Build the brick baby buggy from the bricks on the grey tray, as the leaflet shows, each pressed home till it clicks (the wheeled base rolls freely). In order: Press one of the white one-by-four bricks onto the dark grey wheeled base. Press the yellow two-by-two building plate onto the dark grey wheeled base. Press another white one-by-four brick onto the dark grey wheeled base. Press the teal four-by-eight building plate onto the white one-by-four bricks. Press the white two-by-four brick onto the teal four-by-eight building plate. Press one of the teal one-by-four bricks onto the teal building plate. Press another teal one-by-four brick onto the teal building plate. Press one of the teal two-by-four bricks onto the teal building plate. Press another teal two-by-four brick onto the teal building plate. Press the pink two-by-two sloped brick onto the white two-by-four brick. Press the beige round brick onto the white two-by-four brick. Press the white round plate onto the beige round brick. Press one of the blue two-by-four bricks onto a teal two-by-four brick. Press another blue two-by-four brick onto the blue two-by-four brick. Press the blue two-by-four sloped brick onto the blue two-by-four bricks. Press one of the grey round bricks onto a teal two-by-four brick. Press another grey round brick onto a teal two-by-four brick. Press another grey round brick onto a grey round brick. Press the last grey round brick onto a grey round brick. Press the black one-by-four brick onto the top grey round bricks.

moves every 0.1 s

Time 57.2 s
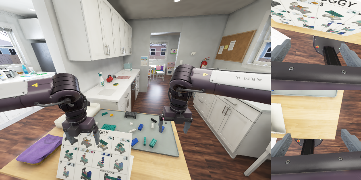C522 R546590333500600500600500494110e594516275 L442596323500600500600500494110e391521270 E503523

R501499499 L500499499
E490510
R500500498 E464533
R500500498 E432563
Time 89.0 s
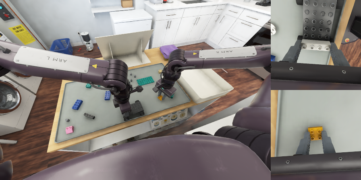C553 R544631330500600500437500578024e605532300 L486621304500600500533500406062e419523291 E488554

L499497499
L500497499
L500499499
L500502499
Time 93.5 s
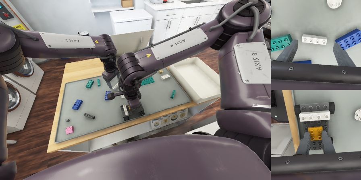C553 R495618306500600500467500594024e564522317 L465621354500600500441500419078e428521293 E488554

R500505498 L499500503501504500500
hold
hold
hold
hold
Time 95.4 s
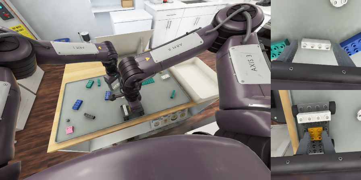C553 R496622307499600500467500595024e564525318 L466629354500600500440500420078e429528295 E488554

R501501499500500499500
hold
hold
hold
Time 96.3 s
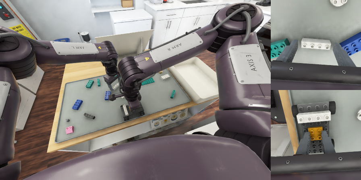C553 R496622307500600500467500595024e563525318 L465629354500600500440500420078e428527295 E488554

R500505499 L500499499500500500460
R500509499 L500499499500500500460
R500510499 L500500499500500500460
R501510499
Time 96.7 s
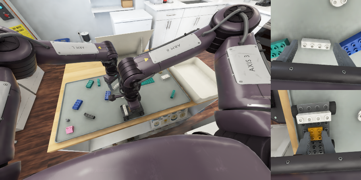C553 R495623308500600500467500595024e563526319 L465629354500600500440500420076e429528296 E488554

R501511499 L500500500500500500460
R502510499 L500500500500500500460
R502507499 L500500500500500500490
R502504500 L500499500500500500490
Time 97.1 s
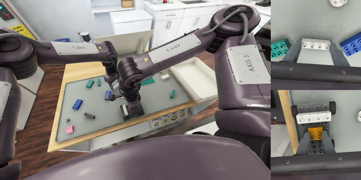C553 R495623308500600500467500595024e563526319 L465629355500600500440500420062e429528296 E488554

L500499499500500500490
R501503499 L500499499
hold
hold
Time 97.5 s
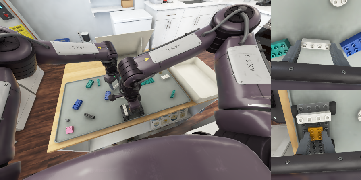C553 R496622307500600500467500595024e563525319 L465629354500600500440500420062e429528296 E488554

hold
hold
R501503499500500500514
R501503499500500500511
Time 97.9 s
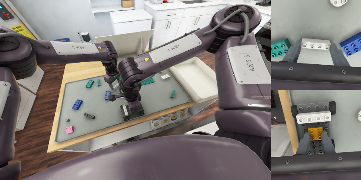C553 R496622307500600500467500595024e563525319 L465629354500600500440500420062e429527296 E488554

hold
hold
hold
hold
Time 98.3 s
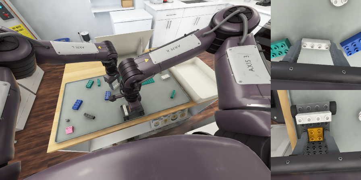C553 R496623307500600500467500595035e563526318 L465629354500600500440500420062e429527295 E488554

R500492500
R501480502
R506476513500501500540e510479490
R514484532500501500540e514479488
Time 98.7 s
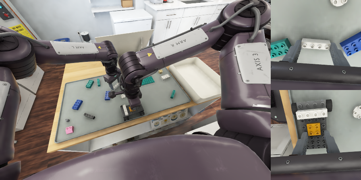C553 R497617310500600500468500595035e566521316 L465629354500600500440500420062e429527295 E488554

R518493545500500500540
R520501548500500500536
R520506548 L502494497500496500500
R519507548 L505482493500490500500
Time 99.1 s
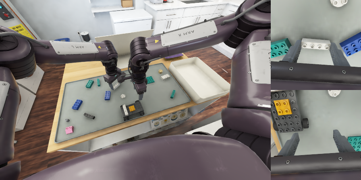C553 R505616331500600500468500595078e573520314 L466628354500600500442500419062e428527295 E488554

R518506549501501500500 L512474483500486500500
R519506548 L523475470500484500500
R519506547 L532480462500484500500
R519506547 L536487459499484500500e503494498
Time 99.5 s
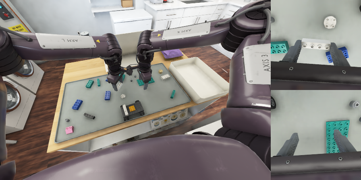C553 R514619353500600500469500595078e574523315 L475618343500600501462501408062e425522292 E488554

R517505542 L537491458499484500500
R513504533 L537493458500484500500
R508502521 L536494458500484499500e511500503
L536494458499484499500e518493501
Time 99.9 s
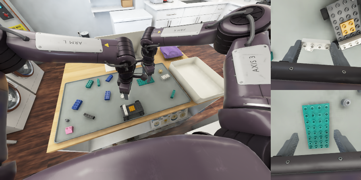C553 R520621368500600500469500595078e570526317 L491614324500600501486501401062e428521292 E488554

L532495462499484500500e520494502
R500499498500501500500 L526499469500484500500e516502504
L519504478500484499500
L511509488500485499500
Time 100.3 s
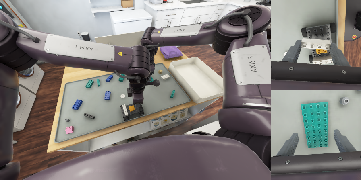C553 R520622368499600500469500595078e570526317 L503614311500600501510501401062e435520294 E488554

R498499500 L504510494500485500500
L501507497500484500500e503505502
L500503498500488500500e502499500
L499500498500494500500
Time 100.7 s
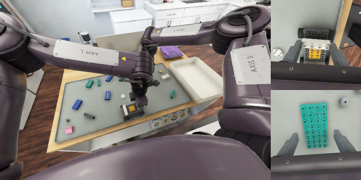C553 R520621368500600500469500595078e570526317 L505617310500600500530500405062e437522295 E488554

R500499498 L499500499
L499500499
hold
hold
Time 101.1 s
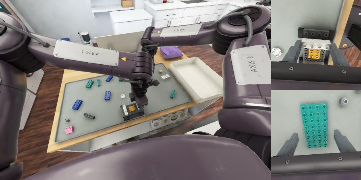C553 R520622368500600500469500595078e570526317 L505618310500600500533500406062e437523295 E488554

R500506499 L499502499
R501514498 L499505499
R500517499 L500507499
R499516500 L500505499
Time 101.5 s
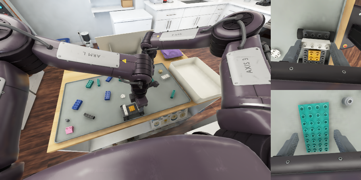C553 R521628368500600500470500595078e569529318 L505620310500600500533500406062e437524295 E488554

R499513499e496512504 L500502499
R499510499501500499500e497514504
R500506500e497510503
hold
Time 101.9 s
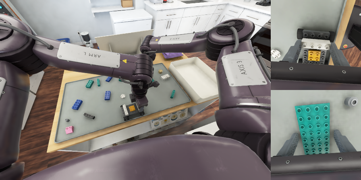C553 R521632369500600500470500595078e569533319 L505620310500600500533500406062e437524295 E488554

hold
hold
R499499498500500500460 L498501500
R499499499500500500460
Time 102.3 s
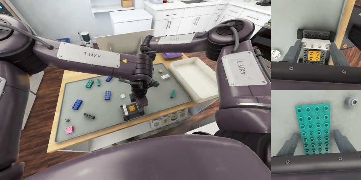C553 R521632369500600500470500595078e569533319 L505620310500600500533500406062e437524296 E488554

R499499499500500500460
R499499498500500500460 L498501499
R500499498500500500490
R500499499500500500490
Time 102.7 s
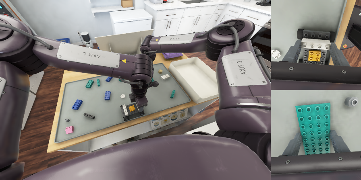C553 R521632369500600500470500595062e569533319 L505620310500600500533500406062e437524296 E488554

R500499499500500500490
hold
R499499499
hold
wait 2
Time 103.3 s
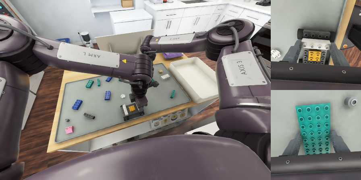C553 R521632369500600500470500595062e569533319 L505620310500600500533500406062e437524296 E488554

hold
hold
L499505499
L499509500
L498510499
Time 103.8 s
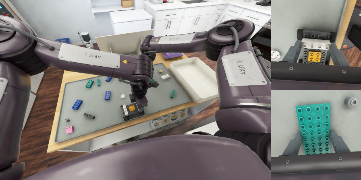C553 R521632369500600500470500595062e569533320 L505621311500600500533500406062e437525296 E488554

L497511499
hold
hold
L497507499
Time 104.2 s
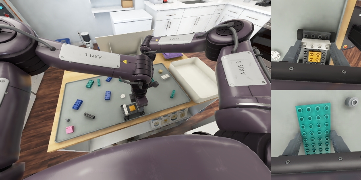C553 R521632369500600500470500595062e569533320 L505621311500600500533500406062e437525297 E488554

L497504498
hold
hold
hold
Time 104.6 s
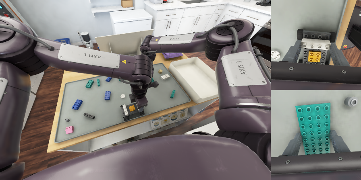C553 R521632369500600500470500595062e569533320 L505621310500600500533500406062e437525296 E488554

L498503499500500500516
hold
hold
hold
